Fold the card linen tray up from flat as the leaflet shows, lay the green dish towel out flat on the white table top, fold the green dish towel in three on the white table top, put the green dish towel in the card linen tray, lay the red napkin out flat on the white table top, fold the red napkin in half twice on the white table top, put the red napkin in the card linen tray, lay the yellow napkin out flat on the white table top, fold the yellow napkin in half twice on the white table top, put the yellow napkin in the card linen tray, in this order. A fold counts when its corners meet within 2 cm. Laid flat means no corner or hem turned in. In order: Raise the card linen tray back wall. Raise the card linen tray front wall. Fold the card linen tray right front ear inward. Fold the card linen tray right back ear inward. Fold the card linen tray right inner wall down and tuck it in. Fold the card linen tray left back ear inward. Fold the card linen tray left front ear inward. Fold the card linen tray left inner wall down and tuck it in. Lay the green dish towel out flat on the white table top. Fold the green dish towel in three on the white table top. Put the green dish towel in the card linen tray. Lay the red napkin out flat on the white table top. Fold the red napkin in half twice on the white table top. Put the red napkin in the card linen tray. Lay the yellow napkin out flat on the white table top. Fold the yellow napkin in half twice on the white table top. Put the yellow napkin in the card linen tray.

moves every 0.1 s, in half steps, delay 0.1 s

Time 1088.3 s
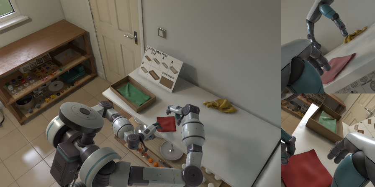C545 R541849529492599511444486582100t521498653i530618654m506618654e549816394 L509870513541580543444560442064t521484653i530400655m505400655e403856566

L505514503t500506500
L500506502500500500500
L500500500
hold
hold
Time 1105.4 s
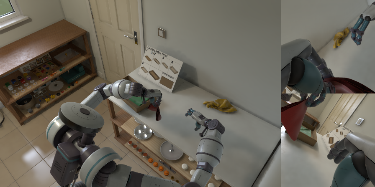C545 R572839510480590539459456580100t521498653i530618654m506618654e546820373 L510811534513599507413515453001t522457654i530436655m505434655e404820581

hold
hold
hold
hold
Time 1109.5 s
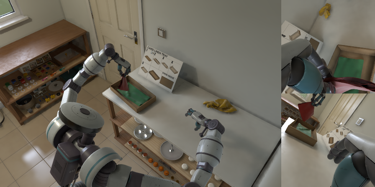C545 R572839510480590539459456580100t521498653i530618654m506618654e546820373 L445808618487599500401487504001t522457654i530436655m505434655e341814591

L440504556501506508500e471484496
L443504551501504506500
L450506546501504506500
L452506546501504506500
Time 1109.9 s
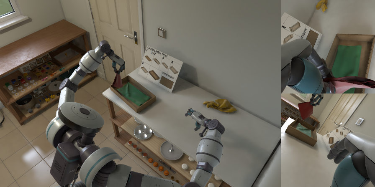C545 R572839510480590539459456580100t521498653i530618654m506618654e546819373 L432809629483599501402483507001t522457654i530436655m505434655e335812590

L452506544501506506500
L453508539
L471514523501502504500
L489522508501502506500
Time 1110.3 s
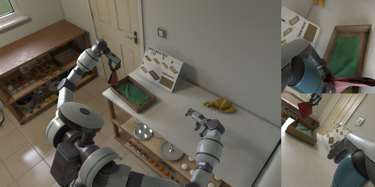C545 R572839510480590539459456580100t521498653i530618654m506618654e546819373 L422810638480598502403480510001t522457654i530436655m505434655e332810590

L502530500
L504534499503500506500
L502538500
L502538500501500504500
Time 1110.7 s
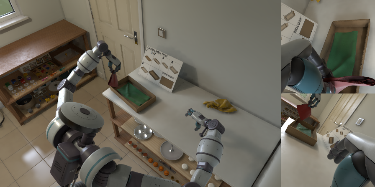C545 R572839510480590539459456580100t521498653i530618654m506618654e546819373 L422816638477597503403476511001t522457654i530436655m505434655e331812589

L502534500501500504500
L506526499
L504516499
hold
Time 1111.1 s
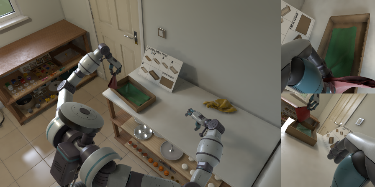C545 R572839511480590539459456580100t521498653i530618654m506618654e546819373 L423823638474597503404474511001t522457654i530436655m505434655e330814589

hold
L500498500
hold
hold
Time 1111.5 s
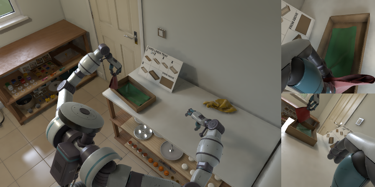C545 R572839510480590539459456580100t521498653i530618654m506618654e546819373 L423823638475597503404474511001t522457654i530436655m505434655e330815589

hold
hold
hold
hold
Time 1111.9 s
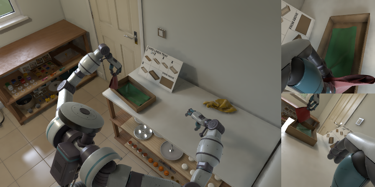C545 R572839510480590539459456580100t521498653i530618654m506618654e546819373 L423823638475597503404474511001t522457654i530436655m505434655e330815589

hold
hold
hold
hold
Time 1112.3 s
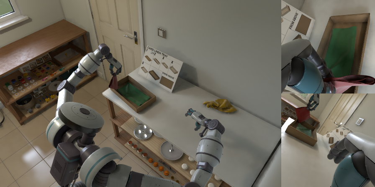C545 R572839510480590539459456580100t521498653i530618654m506618654e546819373 L423823638475597503404474511001t522457654i530436655m505434655e330815589

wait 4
L506506499
L512512500
L518518499e506502501
L518520499
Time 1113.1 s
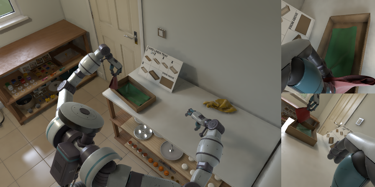C545 R572839510480590539459456580100t521498653i530618654m506618654e546819373 L424824638475597503404474511001t522457654i530436655m505434655e330815589

L518522497
L520524497
L524524496
L528524498
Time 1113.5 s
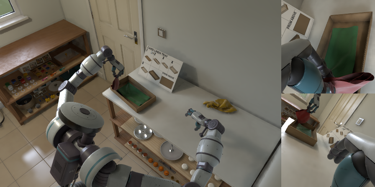C545 R572839510480590539459456580100t521498653i530618654m506618654e546819373 L428829638475597503404474511001t522457654i530436655m505434655e332816589

L528526496
L528526496
L528528496
L528528496500500500500
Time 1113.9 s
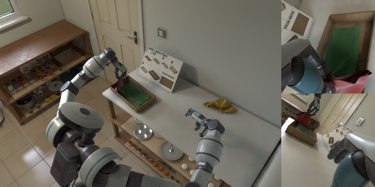C545 R572839510480590539459456580100t521498653i530618654m506618654e546819373 L433834637474597503404474511001t522457654i530436655m505434655e335819589

L528528496
L526524496
L526522496
L524520498500500498500
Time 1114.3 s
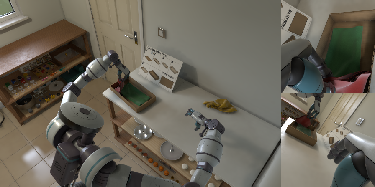C545 R572839510480590539459456580100t521498653i530618654m506618654e546819373 L439840636474597503404474511001t522457654i530436655m505434655e339822589

L520520499
L516518498500500498500
L516518496
L514516498502500498500
